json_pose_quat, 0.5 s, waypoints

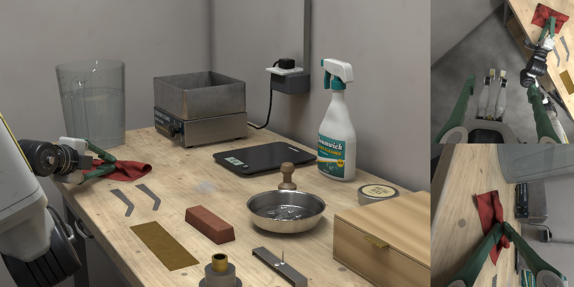R 684 -232 928, 92 -17 -34, 34 -6 94, 2. L 433 -28 1208, 0 0 -100, 0 -100 0, 124. Camera -558 -918 1392, 91 30 -29, 31 -95 -3
{"right": {"position": [0.684, -0.232, 0.928], "rotation": [0.442, 0.628, 0.525, 0.367], "gripper": 0.002}, "left": {"position": [0.433, -0.028, 1.208], "rotation": [0.000, -1.000, 0.000, 0.000], "gripper": 0.124}}

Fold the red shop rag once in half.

{"right": {"position": [0.670, -0.231, 0.928], "rotation": [0.435, 0.618, 0.537, 0.374], "gripper": 0.000}, "left": {"position": [0.433, -0.027, 1.208]}}
